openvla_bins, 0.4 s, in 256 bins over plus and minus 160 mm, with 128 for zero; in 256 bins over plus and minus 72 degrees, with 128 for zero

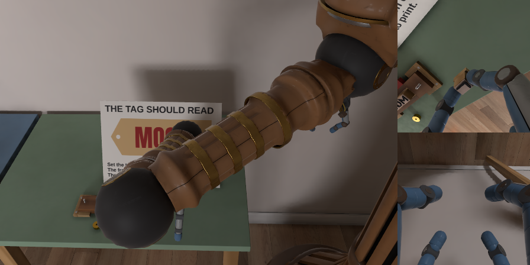R 472 -46 1360, -9 67 74, -70 -57 43, 90, tips 0 -55 179, 54 0 179, 0 55 179, -54 0 179. L -59 205 1091, -10 69 72, 100 7 7, 20, tips 0 19 179, 131 0 169, 0 -20 179, -131 0 169. Base. Camera 973, -3 -75 -66

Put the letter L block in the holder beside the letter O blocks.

128 128 128 128 128 128 118 128 128 128 128 128 128 128 128 128 128 128 128 48 117 136 125 165 170 7 128 128 128 128 128 128 128 128 128 128 128 128 128 128 128
